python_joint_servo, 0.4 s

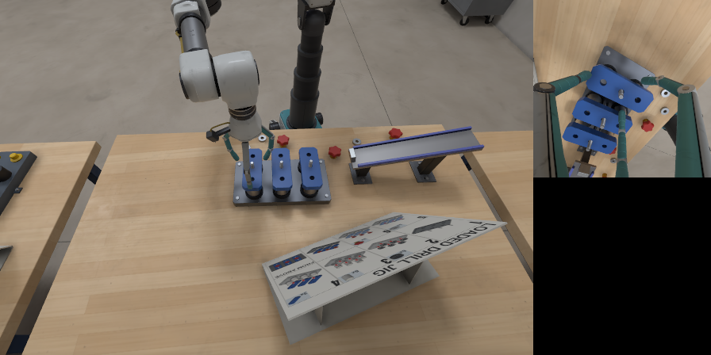R joints 81 49 -80 48 -97 89 14, 651 -445 113, -2 1 -100, -97 26 2, 99, tips 0 -72 199, 42 24 200, -42 24 200. Torso joints 428. Base. Camera 1068 -494 679, -53 12 -84, 26 96 -3
arm.servo_j([1.409, 0.848, -1.388, 0.838, -1.689, 1.554, 0.244])
arm.gripper.move(0.099)
arm.move_thumb(0.000, -0.072, 0.199)
arm.move_index(0.042, 0.024, 0.200)
arm.move_middle(-0.042, 0.024, 0.200)
torso.move(0.428)
base.move(0.000, 0.000, 0.000)

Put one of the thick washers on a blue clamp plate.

arm.servo_j([1.392, 1.158, -1.399, 1.385, -1.643, 1.568, 0.620])
arm.gripper.move(0.085)
arm.move_thumb(0.000, -0.051, 0.199)
arm.move_index(0.041, 0.023, 0.200)
